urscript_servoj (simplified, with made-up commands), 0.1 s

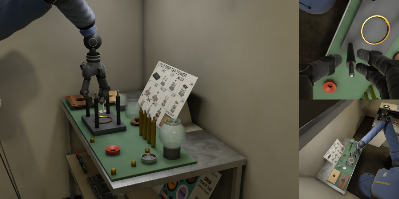R joints 125 35 -118 126 -69 19 145, 608 -148 174, 0 0 -100, 85 53 0, 26, tips 0 -25 177, 15 24 178, -15 24 178. Torso joints 600. Base. Camera 482 -1605 643, 24 92 -31, 97 -25 1
servoj([2.1813, 0.6191, -2.0525, 2.2053, -1.2050, 0.3280, 2.5368])
rq_move(212)
set_thumb([0.000, -0.025, 0.177])
set_index([0.015, 0.024, 0.178])
set_middle([-0.015, 0.024, 0.178])
set_torso([0.600])
set_base([0.000, 0.000, 0.0000])

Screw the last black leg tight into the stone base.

servoj([2.1930, 0.6161, -2.0707, 2.2052, -1.1902, 0.3288, 2.1616])
